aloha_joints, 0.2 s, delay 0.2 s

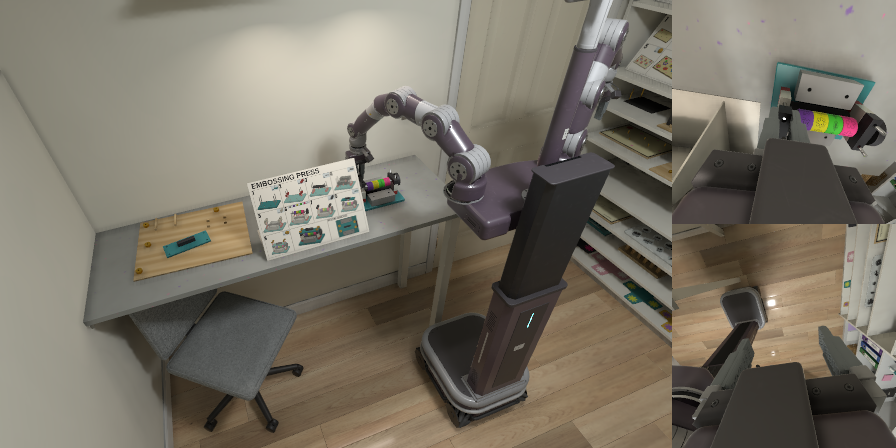R joints 59 9 4 115 0 52 -59, 230 -471 329, 0 0 -100, 0 -100 0, 94. L joints 23 51 20 66 0 44 -23, 519 378 117, 0 0 -100, -1 -100 0, 17. Torso joints 906. Base. Camera -841 913 1094, 73 -22 -65, -34 -94 -5
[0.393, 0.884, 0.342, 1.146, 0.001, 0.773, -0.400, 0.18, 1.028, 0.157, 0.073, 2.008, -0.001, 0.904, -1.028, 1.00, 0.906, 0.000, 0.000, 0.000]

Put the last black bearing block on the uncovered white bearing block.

[0.392, 0.886, 0.346, 1.148, 0.001, 0.765, -0.399, 0.00, 1.031, 0.155, 0.073, 2.009, 0.000, 0.905, -1.031, 1.00, 0.906, 0.000, 0.000, 0.000]
